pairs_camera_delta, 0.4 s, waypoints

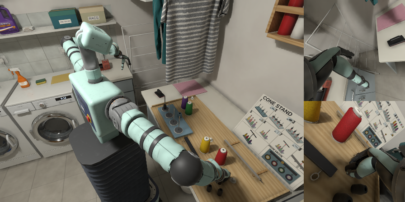R 341 397 817, 6 79 60, 95 -24 22, 16, tips 13 23 104, 20 51 106, 5 52 105. L -211 -285 1347, 6 80 60, -54 53 -65, 81, tips 13 10 103, 18 -89 104, 3 -90 105. Base. Camera 861, -6 -80 -60

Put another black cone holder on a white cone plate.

R: position x=-4 y=-38 z=-20 grip=-15 thumb thumb_x=+1 thumb_y=+6 thumb_z=-1 index index_x=-1 index_y=-4 index_z=-1 middle middle_x=+0 middle_y=-3 middle_z=-1 | L: position x=+0 y=+0 z=+0 rotation rx=-0.1 ry=+0.0 rz=+0.0 thumb thumb_x=+0 thumb_y=+0 thumb_z=+0
